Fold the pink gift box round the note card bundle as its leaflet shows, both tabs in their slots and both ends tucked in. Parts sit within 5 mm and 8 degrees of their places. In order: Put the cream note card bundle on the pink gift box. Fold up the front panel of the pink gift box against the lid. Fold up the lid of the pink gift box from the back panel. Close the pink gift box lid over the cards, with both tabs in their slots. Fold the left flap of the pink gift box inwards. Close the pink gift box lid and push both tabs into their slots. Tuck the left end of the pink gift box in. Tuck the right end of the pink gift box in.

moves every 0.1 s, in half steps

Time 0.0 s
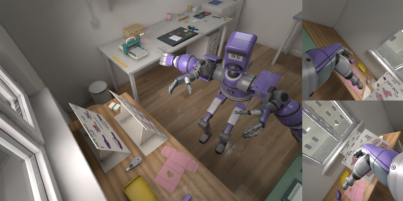C547 R524666420474526407405512530096t515488623i521606624m504606625r487607622e511668507 L590671367405531503501491600096t515512623i521394624m504394625r487393622e684708369

hold
E490507
E465523
E433544
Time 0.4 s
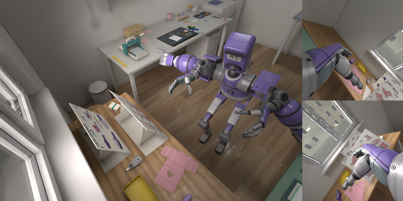C547 R524666420474526407405512530096t515488623i521606624m504606625r487607622e511668507 L590671367405531503501491600096t515512623i521394624m504394625r487393622e684708369

E407560
E400565
E413556
E444536
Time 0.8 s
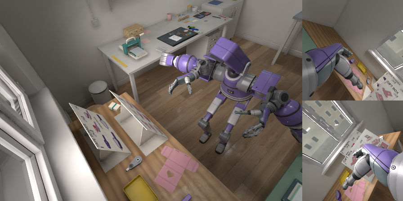C547 R524666420474526407405512530096t515488623i521606624m504606625r487607622e511668507 L590671367405531503501491600096t515512623i521394624m504394625r487393622e684708369

hold
hold
hold
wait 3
R500498500 L500498500
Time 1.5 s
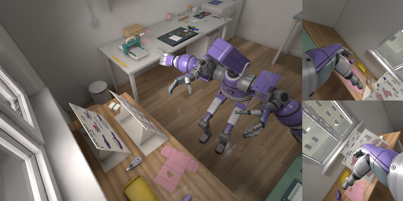C547 R524666420474526407405512530096t515488623i521606624m504606625r487607622e511668507 L590671367405531503501491600096t515512623i521394624m504394625r487393622e684708369

R502490501e497506492 L502490501e494496499
R502474501e496506485 L501474503e488488501
R501460503e498494486 L501460503e486474502
R499448502e499484487 L500450500e482466501
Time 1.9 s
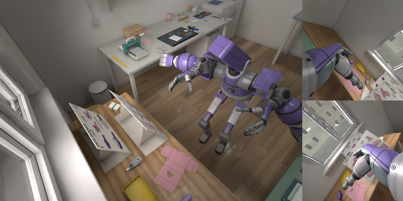C547 R524660421474526407405512530096t515488623i521606624m504606625r487607622e510667505 L590665367405531503501492600096t515512623i521394624m504394625r487393622e681704369

R500446500499500502500e502478486 L500444500e478462499
R501452498e502474490 L500450500e485464500
R501456498e503474493 L500456500e489466504
R500458500e503474493 L499458497e488468503
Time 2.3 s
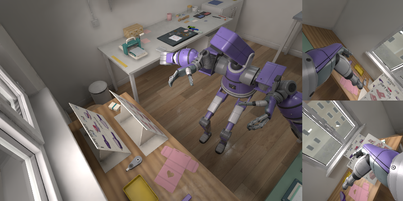C547 R524649421474525407405512530096t515488623i521606624m504606625r487607622e511662503 L590654367405531503501491600096t515512623i521394624m504394625r487393622e678696369

R498460499e502476495 L499460497e488472503
R496474498501500498500e502482496 L498474499e492482508
Re500498496 L498492499e493498506
hold
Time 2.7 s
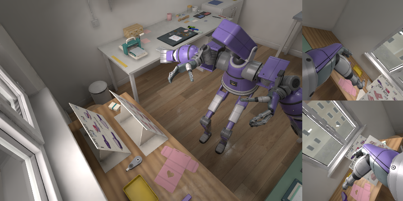C547 R524643421474526407405512530096t515488623i521606624m504606625r487607622e511659502 L590648367405531503501491600096t515512623i521394624m504394625r487393622e675692370

hold
hold
hold
hold
R501502498
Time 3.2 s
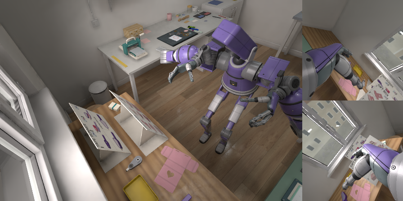C547 R524643421474526407405512530096t515488623i521606624m504606625r487607622e511659501 L590648367405531503501491600096t515512623i521394624m504394625r487393622e675693370

R502506496502498496500
R502514495501496492500
R501520492504492486500
R504526491504490482500
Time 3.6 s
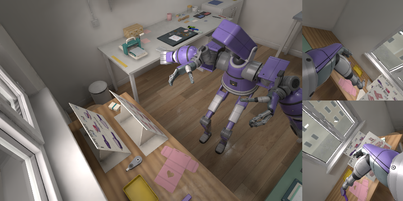C547 R525647419480529407405519526096t515488623i521606624m504606625r487607622e511661502 L590648367405531503501491600096t515512623i521394624m504394625r487393622e675692370

R507532490503488477500
R508538491505486474500
R513542490505484469500
R519544491505482465500
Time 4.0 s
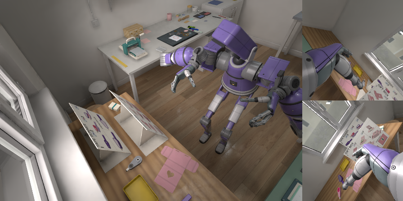C547 R527654417494534406408535518096t515488623i521606624m504606625r487607622e510666504 L590648367405531503501491600096t515512623i521394624m504394625r487393622e675692370

R523546493503480458500
R528546495501478452500
R534542497499478447500
R539534502499480443500
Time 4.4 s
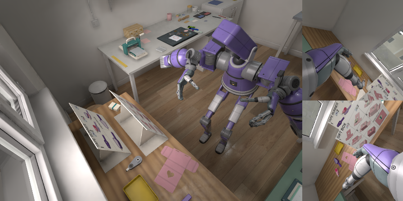C547 R536665416524531408428570504096t515488623i521606624m504606625r487607622e510673509 L590648367405531503501491600096t515512623i521394624m504394625r487393622e675692370

R541524505498482436500
R542512510495482432500
R542500514491484426500
R536484518491486422500
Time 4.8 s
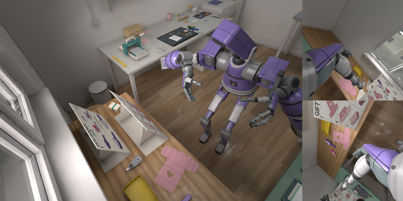C547 R545666418544511411467594495096t515488623i521606624m504606625r487607622e512682517 L590648367405531503501491600096t515512623i521394624m504394625r487393622e675692370

R525466522490490419500
R514452524488494414500
R497438527485498410500e518530549
R478428530484502408500e520522555
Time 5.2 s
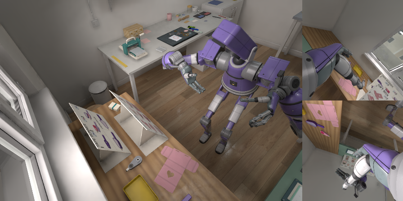C547 R547653424540469414538591484096t515488623i521606624m504606625r487607622e515689526 L590648367405531503501491600096t515512623i521394624m504394625r487393622e675693370

R458422532484506408500e521518553
R435416535484508403500e521514551
R413420538484512403500e522510549
R393428540484516401500e524506550
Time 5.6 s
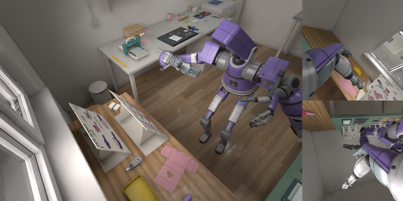C547 R530634432498443418587540471096t515488623i521606624m504606625r487607622e519691538 L590648367405531503501491600096t515512623i521394624m504394625r487393622e675693370

R377440542486518402500e523500547
R367454544488518403500e521494542
R361470548490520404500e521490542
R358488549492522405500e520486539
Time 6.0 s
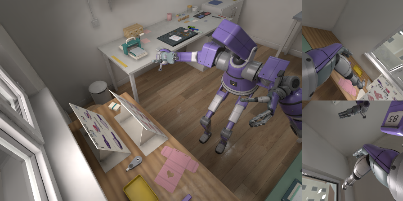C547 R503626441454454424589479459096t515488623i521606624m504606625r487607622e524689548 L590648367405531503501491600096t515512623i521394624m504394625r487393622e675692370

R360508550493522403500e519484537
R372526547495520406500e515478531
R385542543496518409500
R400554539498516410500e509474519
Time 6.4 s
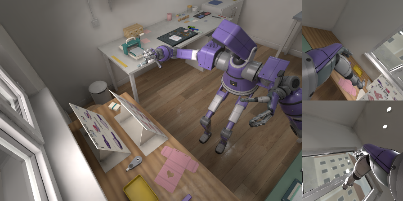C547 R473633451425497434546426450096t515488623i521606624m504606625r487607622e527684555 L590648367405531503501491600096t515512623i521394624m504394625r487393622e675693370

R417564534501514413500e509470519
R437574529503514414500
R453576527504512417500
R467580529508512418500
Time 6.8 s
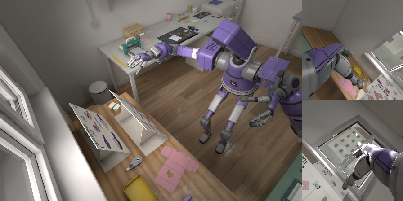C547 R458653459437552443480417447096t515488623i521606624m504606625r487607622e528678558 L590648367405531503501491600096t515512623i521394624m504394625r487393622e675692370

R477586538510512422500e502484505
R484586556513512431500e509500510
R486586577517512442500
R488582591520510454500
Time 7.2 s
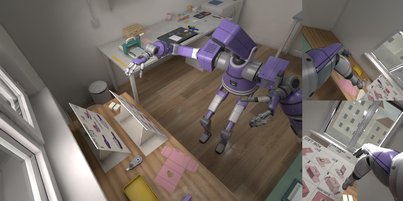C547 R456671471463580453443440444096t515488623i521606624m504606625r487607622e530678560 L590648367405531503501491600096t515512623i521394624m504394625r487393622e675692370

R491582594519504467500e518550508
R496584592517500472500e519562502
R506588581515494476500e516566494
R512588567513488480500e515566487
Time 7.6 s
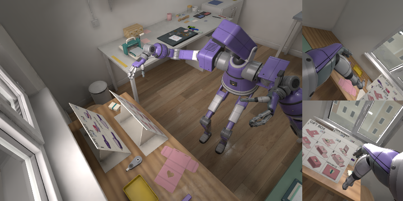C547 R457692493484592464432463437096t515488623i521606624m504606625r487607622e534691560 L590648367405531503501491600096t515512623i521394624m504394625r487393622e675692370

R517584547510484482500e513562481
R522574529508482486500e510554478
R525568518506482487500e509550475
R523556508502482490500e504540476
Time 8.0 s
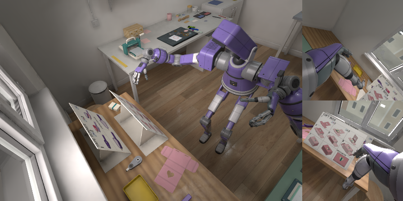C547 R462708499498594466438473426096t515488623i521606624m504606625r487607622e537704555 L590648367405531503501491600096t515512623i521394624m504394625r487393622e675692370

R521548503500482491500e503532477
R520538500499484493500e503526479
R517530496500486496500e502522481
R512522497500490496500e501514487
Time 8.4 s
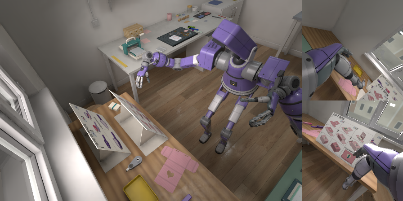C547 R466715498506594466446474420096t515488623i521606624m504606625r487607622e537710551 L590648367405531503501491600096t515512623i521394624m504394625r487393622e675692370

R507512499e501508494
R503504499500498500500
hold
hold
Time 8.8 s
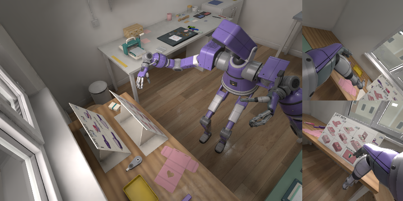C547 R467716498507594466447475419096t515488623i521606624m504606625r487607622e537711550 L590648367405531503501491600096t515512623i521394624m504394625r487393622e675692370

R500500500
hold
B502498500
B505494500
B510488500
B515482500
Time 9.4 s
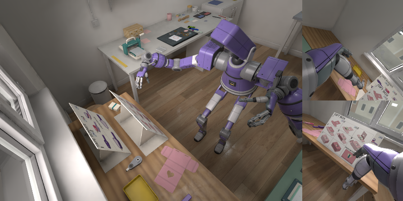C547 R464716498507594466447474419096t515488623i521606624m504606625r487607622e534711550 L587648367405531503501491600096t515512623i521394624m504394625r487393622e672692370

B520476500
B523472500
B526469500
B528467500
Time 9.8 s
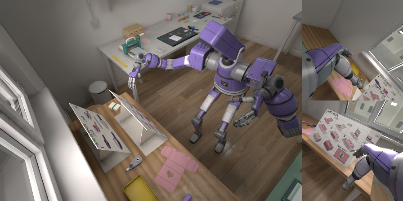C547 R451716499507594466447475419096t515488623i521606624m504606625r487607622e519711551 L574648367405531503501491600096t515512623i521394624m504394625r487393622e657692371

B530465501
B530465501
B529465500
B527467500
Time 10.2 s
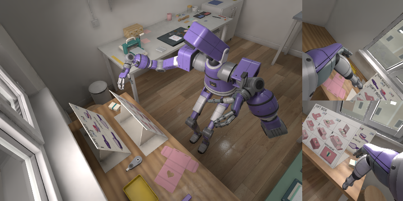C547 R428717499507594466447475419096t515488623i521606624m504606625r487607622e499711551 L551648368405531503500491600096t515512623i521394624m504394625r487393622e636692372

B525470500
B523473500
B519477500
B515482500
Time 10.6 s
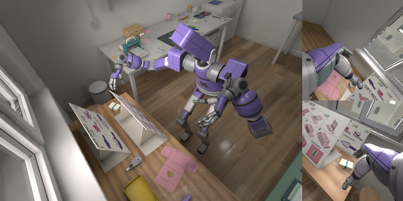C547 R412717500507594466447475419096t515488623i521606624m504606625r487607622e483711552 L535648369405531503500491600096t515512623i521394624m504394625r487393622e621692372

B511487500
B506493500
hold
hold
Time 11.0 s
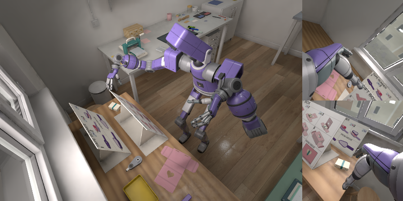C547 R407717500507594466447475419096t515488623i521606624m504606625r487607622e478711552 L530648369405531503500491600096t515512623i521394624m504394625r487393622e616692373

hold
hold
hold
R494514473503498497500t500505501i500495501m500495500r500495500
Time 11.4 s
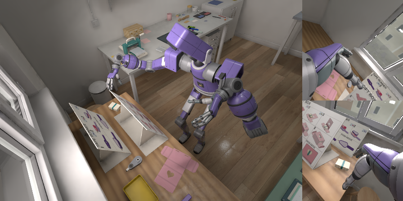C547 R408716500507594466447475419096t515488623i521606624m504606625r487607622e478711552 L531648369405531503500491600096t515512623i521394624m504394625r487393622e616692373

R487528444505496493500t500510501i500490501m500489500r500489500
R482538422508496492500t500508501i500493501m500488500r500488500
R480546412509496491500t500506500i500495500m500495500r500495500
R482554413509496491500t500502500i500499500r500497500
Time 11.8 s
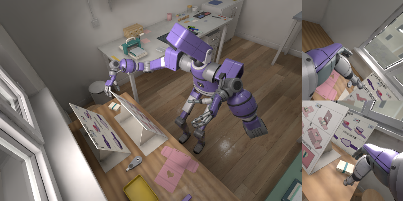C547 R405724485514595472448483416083t515497624i521597626m504595625r488595622e472709546 L531648369405531503500491600096t515512623i521394624m504394625r487393622e616692372

R483560420508496492500t500513501i500493501m500498500
R485558439505498493500t500502500i500499500
R489550460504498495500t500508500i500496500
R495530481t500496499i500501499
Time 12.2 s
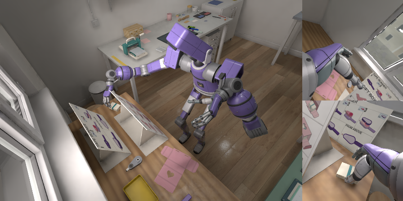C547 R402736472521595477450490414074t515504625i521593626m504593625r488594622e467710535 L531648369405531503500491600096t515512623i521394624m504394625r487393622e616692372

hold
R500502500t500495500
hold
hold
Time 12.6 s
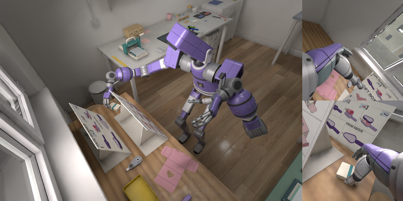C547 R401738472520595477450490414078t515500624i521593625m504593625r488594622e467710535 L531648369405531503500491600096t515512623i521394624m504394625r487393622e616692373

hold
R500516500
R499530502
R499536502
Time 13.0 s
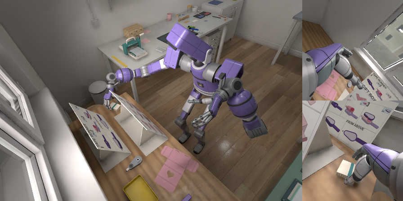C547 R401742472520595477450490414078t515500625i521593625m504593625r488594622e467711534 L531648369405531503500491600096t515512623i521394624m504394625r487393622e616692373

R497530501
R499518502
R500506500
hold
hold
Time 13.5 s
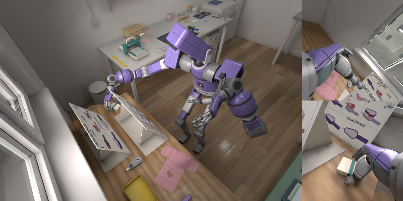C547 R401745472520595477450490414078t515500625i521593625m504593625r488594622e468712533 L531648369405531503500491600096t515512623i521394624m504394625r487393622e616692373

hold
Rt500504500i500494500m500495500r500495500
hold
Rt500504500i500494500m500495500r500495500
Rt500504500i500494500m500495500r500495500
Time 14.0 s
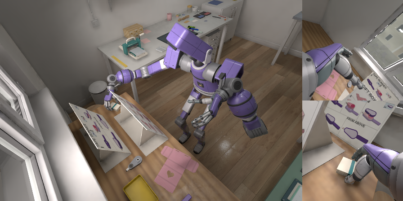C547 R401745472520595477450490414068t515504625i521587625m504588625r488589622e468712533 L531648369405531503500491600096t515512623i521394624m504394625r487393622e616692373

Rt500504500i500494500m500495500r500495500
Rt500504500i500494500m500495500r500495500
Rt500504500i500495500m500495500r500495500
Rt500504500i500495500m500495500r500495500
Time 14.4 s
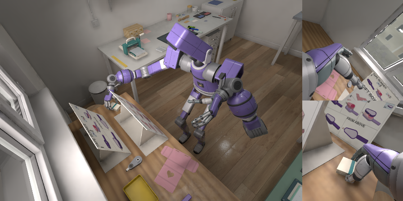C547 R401745472520595477450490414057t515509625i521580625m504582625r488583622e468712534 L531648369405531503500491600096t515512623i521394624m504394625r487393622e616692373

Rt500504500i500495500m500495500r500495500
Rt500504500i500495500m500495500r500495500
Rt500499500i500501500m500495500r500495500
Rt500501500i500500501m500499500r500495500
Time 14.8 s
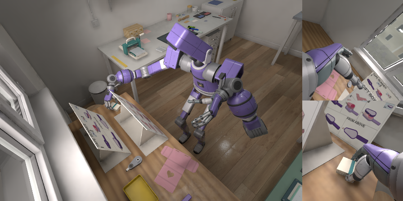C547 R401745472520595477450490414053t515509625i521578625m504577626r488577622e468712534 L531648369405531503500491600096t515512623i521394624m504394625r487393622e616692373

Rt500508500i500497500r500495500
Rt500516499i500492499m500498499r500499500
Rt501520498i500490498m500496499r500497499
hold
